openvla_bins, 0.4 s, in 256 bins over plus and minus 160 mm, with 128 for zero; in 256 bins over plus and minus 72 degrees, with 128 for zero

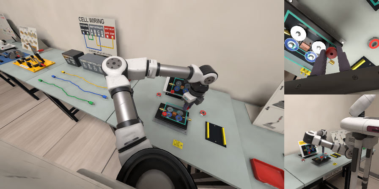R 262 74 552, 0 69 72, 89 -33 31, 24. Base. Camera 552, 0 -69 -72

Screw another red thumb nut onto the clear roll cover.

127 132 132 128 80 77 1 128 128 128
